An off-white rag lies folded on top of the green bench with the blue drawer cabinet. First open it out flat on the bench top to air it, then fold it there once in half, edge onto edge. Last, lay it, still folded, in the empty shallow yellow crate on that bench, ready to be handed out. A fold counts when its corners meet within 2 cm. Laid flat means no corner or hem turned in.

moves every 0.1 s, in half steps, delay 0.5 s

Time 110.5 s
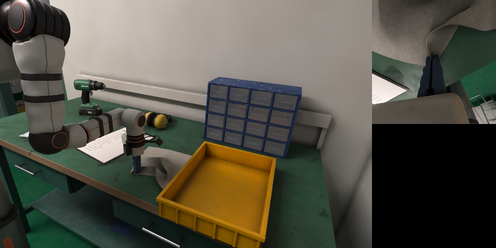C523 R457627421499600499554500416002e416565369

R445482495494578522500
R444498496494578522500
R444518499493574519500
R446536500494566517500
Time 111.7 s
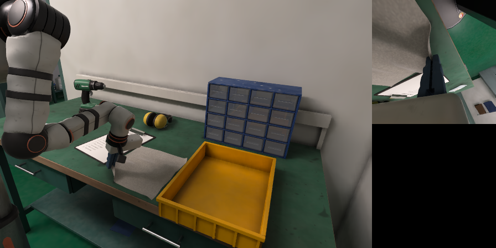C523 R431622419467594513431485429002e407562359

R521460522499492495500
R534464532500478488500
R542480539502464480500
R544502543503456476500
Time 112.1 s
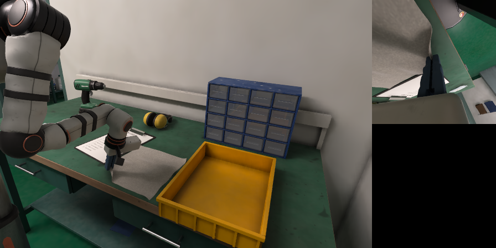C523 R431622419468594513431486429002e407562359

R541522541502454473500
R533536534502460478500
R522538525503470483500
R512524514502484489500
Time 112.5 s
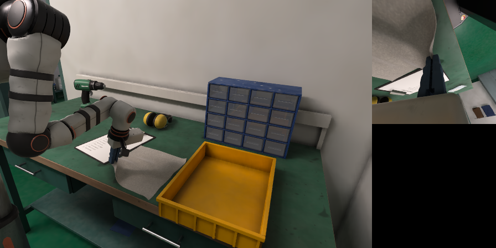C523 R437616424473596510439491421002e409564367

hold
R497500501501500498500
R497500501
hold
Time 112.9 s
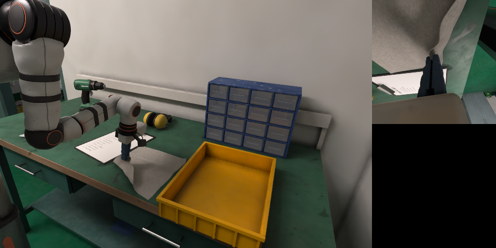C523 R445621432486599505466500406002e409566378

hold
hold
R503504518
R508506533500500500524
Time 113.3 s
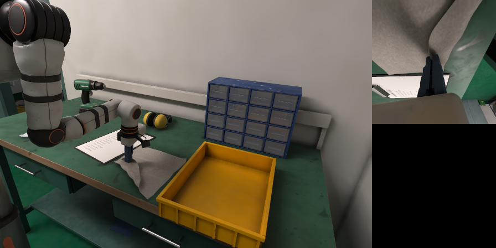C523 R446623433490599505470502405002e408566379

R506504525
hold
hold
R498492496501502498500
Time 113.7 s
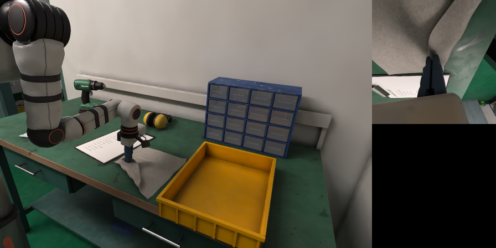C523 R446623434489599505470502405002e409566380

R509460482499510497500
R519432465497524498500
R525440452494550499500
R528460447491572499503
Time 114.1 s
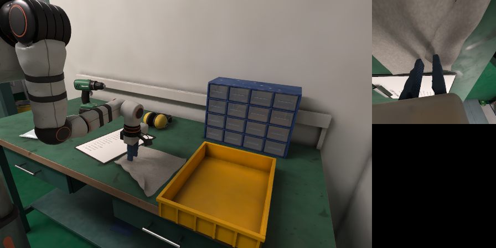C523 R447624437489599505470501405026e410566383

R528476447492580502500
R528486449493582500506
R527492451493584500500
R525496452493582500506
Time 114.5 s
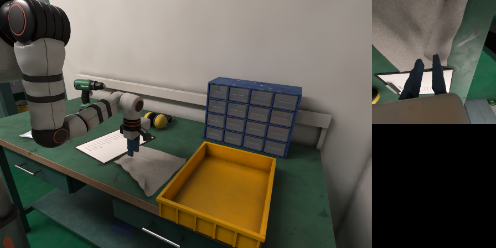C523 R451613430492600505450501413026e413566376

R525500455493582500500
R524502456495584501506
R523506458495584501500
R522506460494582499505
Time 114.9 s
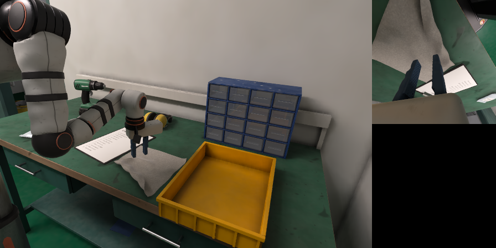C523 R458609419495600504409497459034e425562359

R521508461495582497500
R520512463493582496500
R521514466493582496500
R519516469494582494500
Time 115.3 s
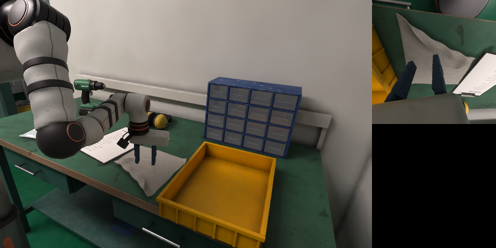C523 R463610409496600503403496522046e442549344

R515522476498582496500
R511524481501578498500
R505514489501548498500
hold
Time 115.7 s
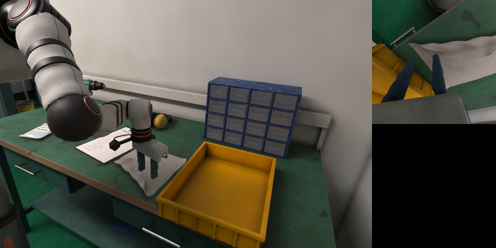C523 R468612400500600500434500576051e453536338

R499500502
hold
R501500503500504500495
R507500497498530499500
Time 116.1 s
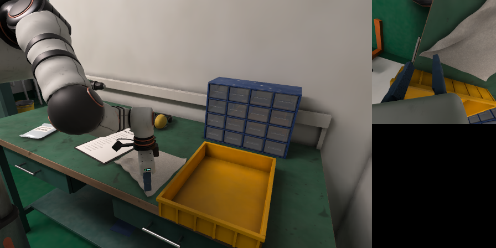C523 R471617395502600499482501598051e453534336

R511500490496558495500
R511502490496572495500
R509506494499574497500
R508514495504568500500
R506522494508556502500
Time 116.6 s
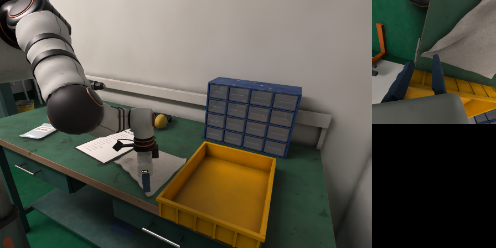C523 R471617395502600499486501599051e454533337

R503534495505534503500
R499542497502510504500
R496536500503500502500
R495526501
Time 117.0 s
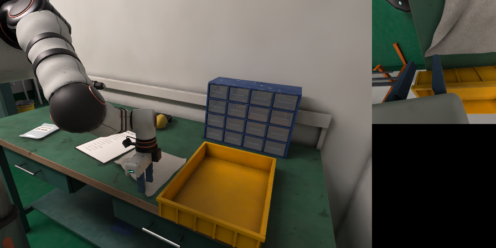C523 R474618393503600497539502592046e454533337

R496514502
hold
hold
hold
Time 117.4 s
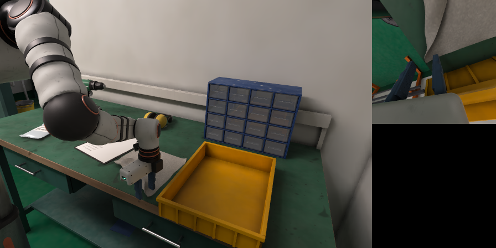C523 R475626392500600500557500582046e447540338

hold
hold
R499500502
hold
